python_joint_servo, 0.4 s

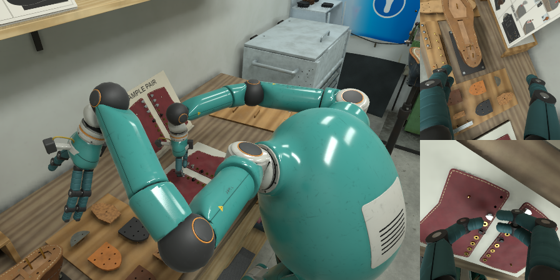R joints 121 -1 -72 63 -91 91 -50, 391 235 869, 0 0 -100, 77 -64 0, 19, tips 0 -18 129, 12 17 130, -12 17 131. L joints 117 146 -62 119 -94 104 -6, 244 625 1129, 20 54 -82, 98 -7 19, 126, tips 0 75 145, 12 -74 147, -12 -74 147. Torso joints 391. Base. Camera -338 676 1611, 64 -50 -58, -62 -79 0
right.servo_j([2.121, -0.022, -1.257, 1.098, -1.591, 1.594, -0.879])
right.gripper.move(0.019)
right.move_thumb(0.000, -0.018, 0.129)
right.move_index(0.012, 0.017, 0.130)
right.move_middle(-0.012, 0.017, 0.131)
left.servo_j([2.045, 2.556, -1.083, 2.077, -1.638, 1.821, -0.096])
left.gripper.move(0.126)
left.move_thumb(0.000, 0.075, 0.145)
left.move_index(0.012, -0.074, 0.147)
left.move_middle(-0.012, -0.074, 0.147)
torso.move(0.391)
base.move(0.000, 0.000, 0.000)

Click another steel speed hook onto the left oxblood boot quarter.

right.servo_j([2.080, 0.187, -1.240, 1.391, -1.572, 1.627, -0.664])
right.gripper.move(0.024)
right.move_thumb(0.000, -0.021, 0.129)
right.move_index(0.012, 0.020, 0.130)
right.move_middle(-0.012, 0.020, 0.131)
left.servo_j([2.045, 2.556, -1.082, 2.077, -1.638, 1.822, -0.096])
